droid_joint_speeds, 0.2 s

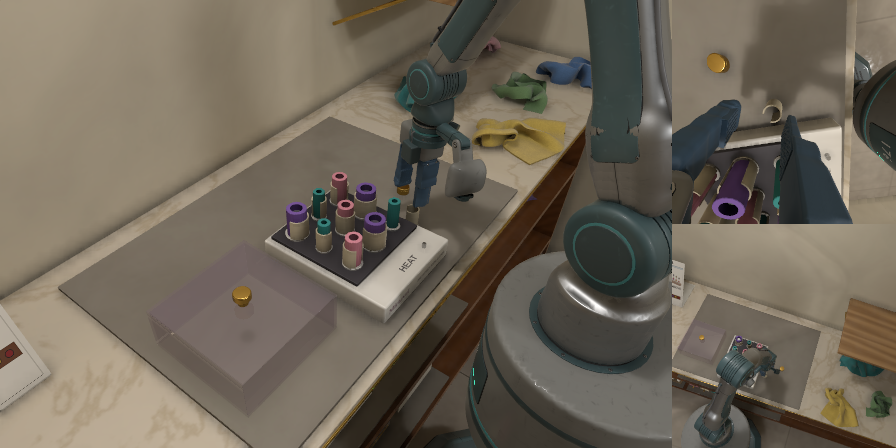R joints 39 19 132 1 29 -84, 333 -241 88, 0 1 -100, -70 71 1, 53. Torso joints 151. Camera 239 601 727, 23 -73 -65, -95 -31 1

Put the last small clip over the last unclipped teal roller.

[0.01, 0.10, 0.02, 0.00, -0.12, -0.01, 0.41, 0.000]
